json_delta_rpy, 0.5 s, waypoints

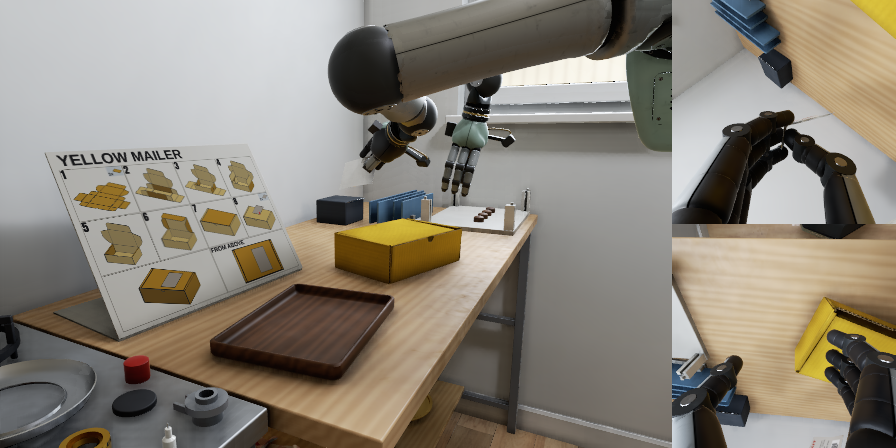R 512 -88 1012, 22 -1 -98, -35 93 -9, 92, tips 0 -56 145, 23 54 147, 0 54 146, -23 54 147. L 665 53 1065, 82 -41 -41, 2 73 -68, 0, tips 0 8 144, 23 1 145, 0 -5 147, -23 -1 146. Base. Camera -54 912 1138, 68 -70 -20, -72 -70 -1

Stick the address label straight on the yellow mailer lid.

{"right": {"position": {"x": 43.1, "y": -7.3, "z": -1.2}, "rotation": {"roll": -5.1, "pitch": 6.1, "yaw": -7.1}, "thumb": {"thumb_x": 0.0, "thumb_y": -0.5, "thumb_z": -0.1}, "index": {"index_x": 0.0, "index_y": 0.2, "index_z": -0.1}, "middle": {"middle_x": 0.0, "middle_y": 0.2, "middle_z": -0.1}, "ring": {"ring_x": 0.0, "ring_y": 0.4, "ring_z": 0.0}}, "left": {"position": {"x": -118.8, "y": -7.2, "z": -37.3}, "rotation": {"roll": 11.4, "pitch": -4.9, "yaw": -8.7}, "thumb": {"thumb_x": 0.0, "thumb_y": -8.0, "thumb_z": -3.8}, "index": {"index_x": 0.0, "index_y": 0.7, "index_z": -0.3}, "middle": {"middle_x": 0.0, "middle_y": 11.5, "middle_z": -4.9}, "ring": {"ring_x": 0.0, "ring_y": -0.9, "ring_z": 1.0}}, "base": {"forward": 0.0, "left": 0.1, "turn_left": 0.0}}
